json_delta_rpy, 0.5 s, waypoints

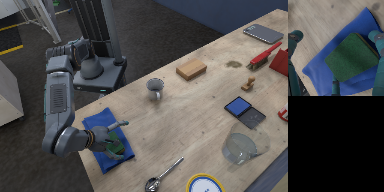R 547 347 45, -47 32 -83, 68 -46 -56, 137, tips 0 -77 147, 66 38 146, -66 38 146. Camera 810 558 662, -62 -17 -76, -19 98 -6

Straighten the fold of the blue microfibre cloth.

{"arm": {"position": {"x": -1.0, "y": -6.6, "z": 58.6}, "thumb": {"thumb_x": 0.0, "thumb_y": -0.1, "thumb_z": -0.5}, "index": {"index_x": 0.6, "index_y": -0.4, "index_z": 0.1}, "middle": {"middle_x": -0.1, "middle_y": -0.1, "middle_z": -0.1}}}
